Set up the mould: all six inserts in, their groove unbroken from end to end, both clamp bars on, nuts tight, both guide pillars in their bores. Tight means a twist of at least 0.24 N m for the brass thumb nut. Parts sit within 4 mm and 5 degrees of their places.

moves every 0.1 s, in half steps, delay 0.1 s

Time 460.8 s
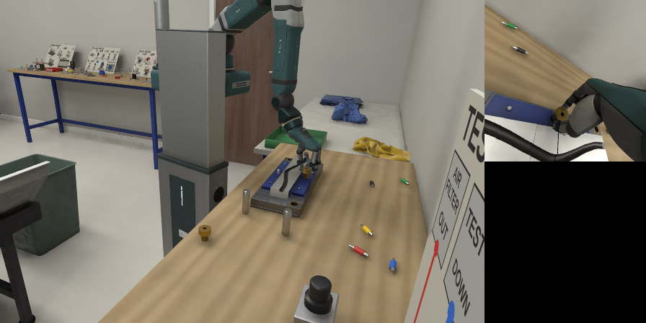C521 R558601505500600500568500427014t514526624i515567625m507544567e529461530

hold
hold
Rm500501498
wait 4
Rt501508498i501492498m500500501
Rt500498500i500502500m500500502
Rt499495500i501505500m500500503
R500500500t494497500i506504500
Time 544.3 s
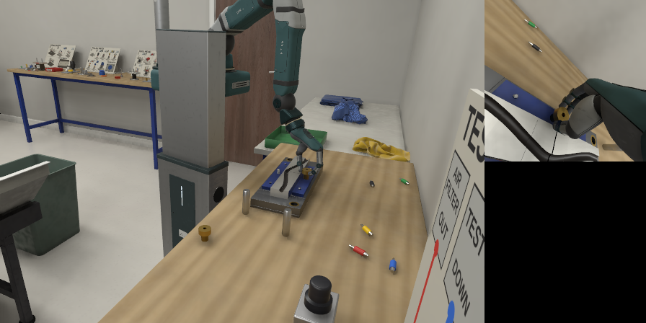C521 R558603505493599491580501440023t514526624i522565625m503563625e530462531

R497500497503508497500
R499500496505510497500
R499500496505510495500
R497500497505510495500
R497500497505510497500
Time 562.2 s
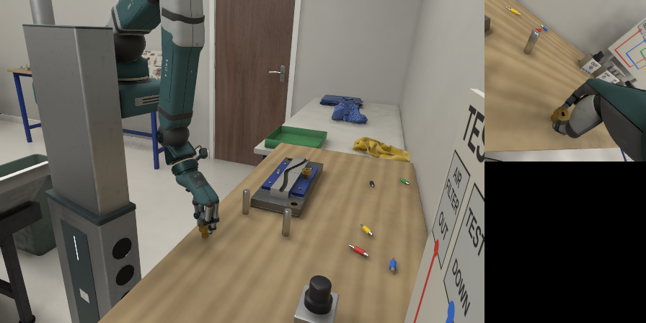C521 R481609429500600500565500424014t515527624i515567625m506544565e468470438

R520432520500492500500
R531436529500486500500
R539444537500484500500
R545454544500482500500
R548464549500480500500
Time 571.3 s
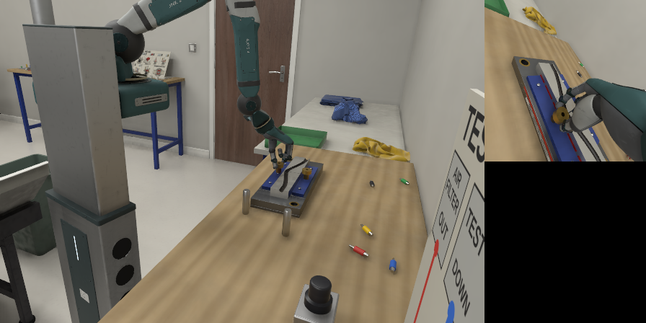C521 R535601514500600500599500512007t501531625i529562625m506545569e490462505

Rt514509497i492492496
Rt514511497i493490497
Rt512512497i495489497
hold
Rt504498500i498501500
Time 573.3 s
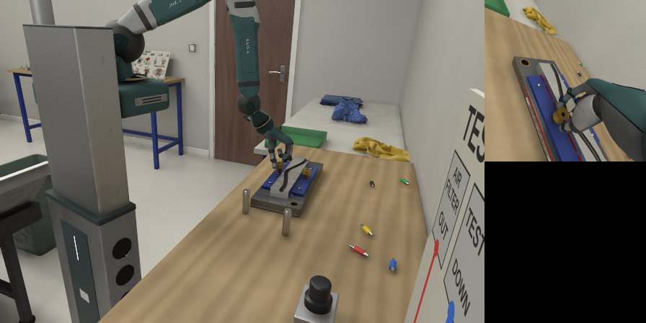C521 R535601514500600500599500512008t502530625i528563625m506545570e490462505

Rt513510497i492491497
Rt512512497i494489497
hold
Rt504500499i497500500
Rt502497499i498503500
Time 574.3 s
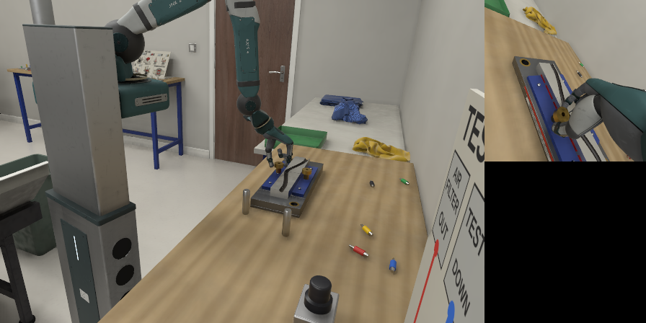C521 R535601514500600500599500512021t512522624i519571625m506545570e490462505

Rt491509500i508491499
Rt501511499i499490498
Rt509512499i494488497
Rt510511499i494489497
Rt510507500i494492498
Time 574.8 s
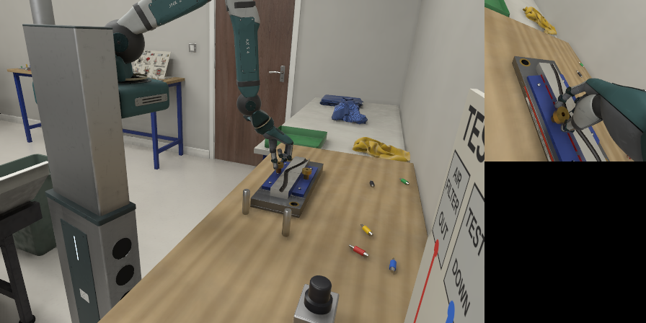C521 R535601514500600500599500512004t498533624i531560625m506545570e490462505

R500500500t511506500
Rt512506499i493493497
Rt513507498i493493497
Rt514508497i492492496
Rt514509497i492491496
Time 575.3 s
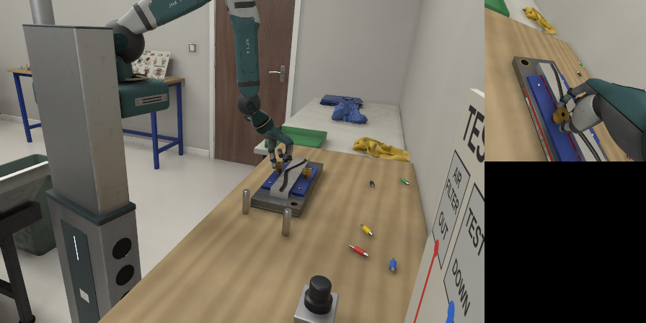C521 R535601514500600500599500512009t503530625i527563625m506545570e490462505

Rt513511497i493490497
Rt511512497i495489497
hold
Rt503498500i498502500
Rt502495500i499504500
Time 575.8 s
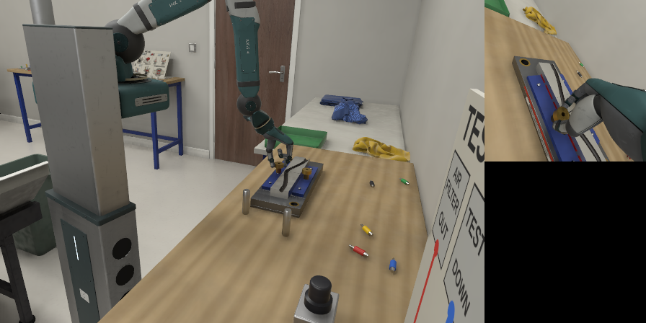C521 R535601514500600500599500512015t515526625i515568625m506545570e490462505

Rt499496500i500504500
Rt492498500i507501500
Rt485503500i514497500
Rt483508500i517493500
Rt488509499i512491499
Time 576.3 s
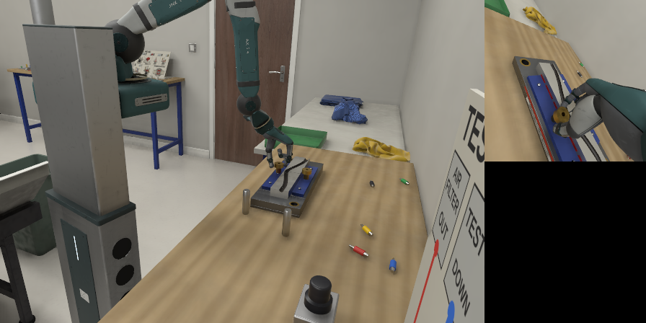C521 R535601514500600500599500512020t508523625i522571625m506545570e490462505

Rt497510499i503491499
Rt506512499i496489498
Rt509512499i492488497
Rt510507500i494492498
Rt510507500i494492498
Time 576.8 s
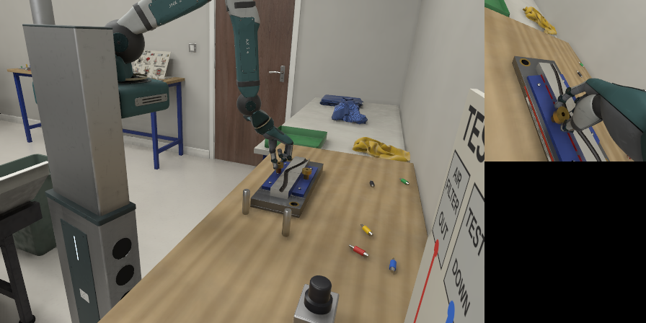C521 R535601514500600500599500512004t499533624i531560625m506545570e490462505

Rt511506499i494492497
Rt512507498i493493496
Rt513508497i492493496
Rt513509497i491492496
Rt512510497i492491497
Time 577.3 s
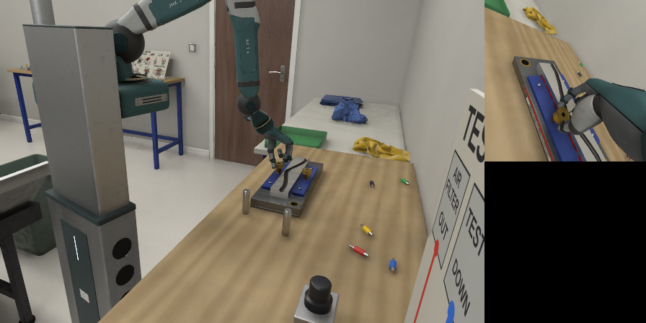C521 R535601515500600500599500512011t505529625i525564625m506545570e490462505

Rt511512497i494489497
Rt509513496
Rt504499500i498501500
Rt502496500i499504500
Rt500496500
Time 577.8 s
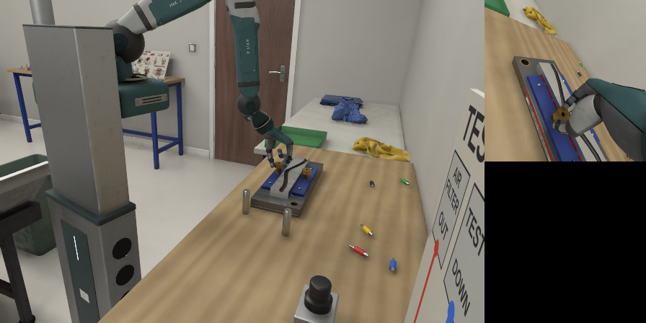C521 R535601514500600500599500512015t516526624i515568625m506545570e490462505

R500500500t495497500i504502500
Rt487501500i511499500
Rt482506500i516494500
Rt484509500i515492500
Rt493510499i507491499
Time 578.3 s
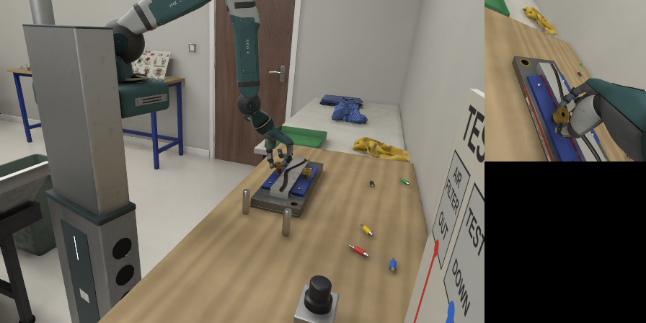C521 R535601514500600500599500512018t504524625i525569625m506545570e490462505

Rt503511499i498490498
Rt509512499i493488497
Rt511507500
Rt511507500
Rt511507499i494492497
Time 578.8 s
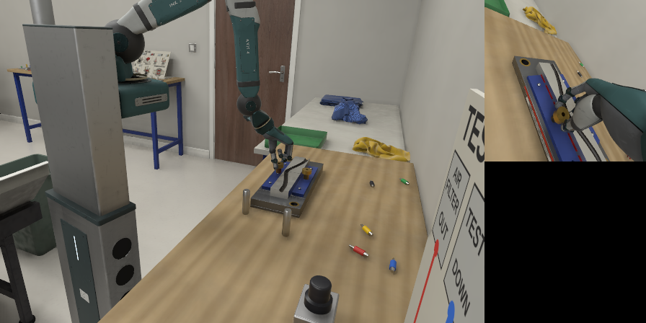C521 R535601514500600500599500512004t499533624i530560625m506545570e490462505

Rt512507499i493493497
Rt513507498i492493497
Rt514508498i492492497
Rt514510497i492491497
Rt513511497i493490497
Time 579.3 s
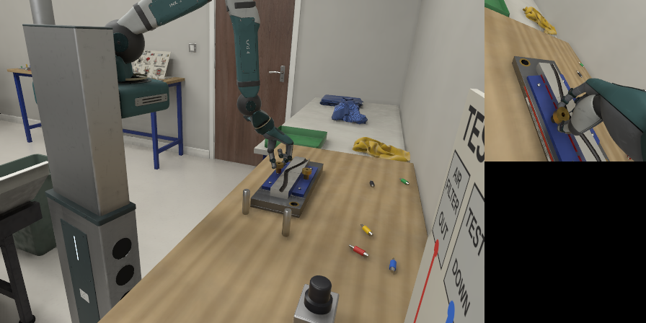C521 R535601514500600500599500512012t506528625i524565625m506545570e490462505

hold
Rt505500499i497501499
Rt503498499i498503499
Rt502496500i499505500
Rt498497500i501503500
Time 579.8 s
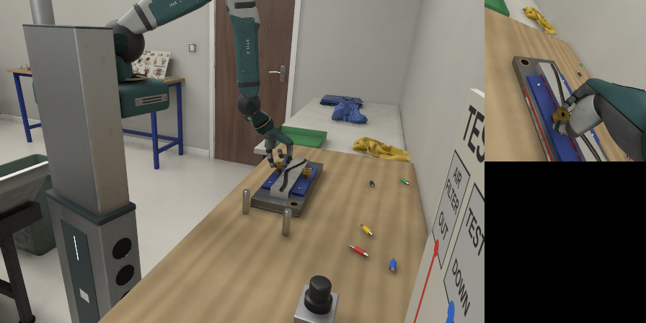C521 R535601514500600500599500512017t515525624i515569625m506545570e490462505

Rt491499500i509500500
Rt484504500i515496500
Rt483508500i516492500
Rt489509500i510491500
Rt499511500i501490499
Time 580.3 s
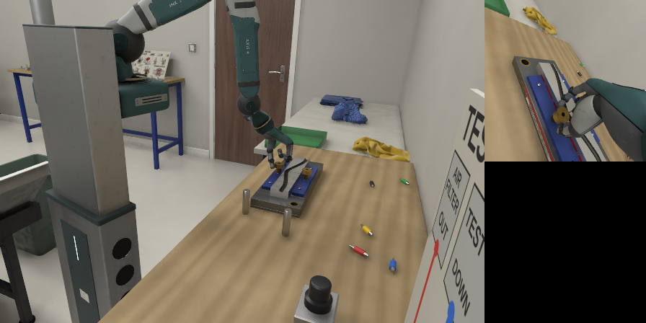C521 R535601514500600500599500512016t501525625i529568625m506545570e490462505

Rt507512499i494489497
Rt510512499i493489497
Rt510507500i494492498
Rt511507499
Rt512506499i494493497
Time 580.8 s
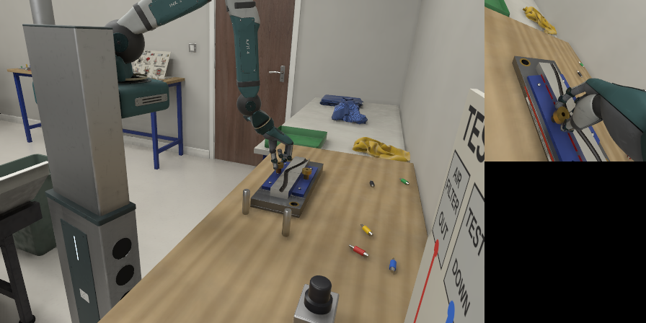C521 R535601514500600500599500512005t499533625i530561625m506545570e490462505

Rt513507498i493493496
Rt513508497i492493496
Rt513510497i492492497
Rt512511497i492490497
Rt511512497i494489497
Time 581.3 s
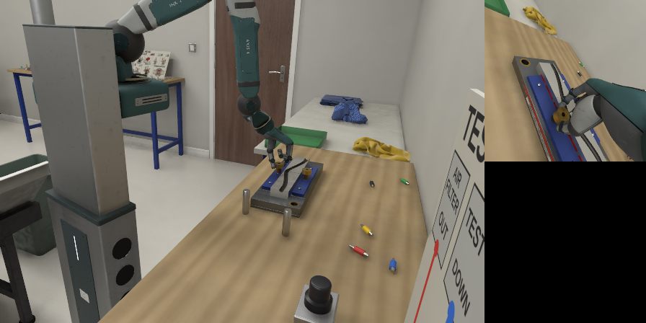C521 R535602514500600500599500512013t507527625i522566625m506545570e490462505

Rt509513497
Rt503499500i498502500
Rt502496499i500504500
Rt500496499
Rt494498500i506502500
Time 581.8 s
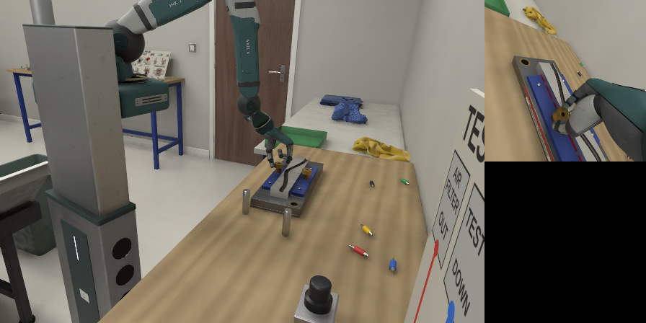C521 R535601514500600500599500512018t516524625i514569625m506545570e490462505

Rt486502500i513498500
Rt482507500i516494500
Rt486509500i513491500
Rt495510500i504491499
Rt505512500i497489498
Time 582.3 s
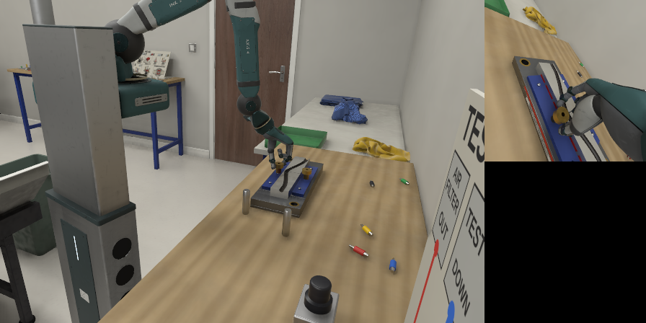C521 R535601514500600500599500512013t498527625i531566626m506545570e490462505

Rt510513499i493488497
Rt511508500i494491498
Ri494492497
Rt511506499i493493497
Rt512507498i493493496
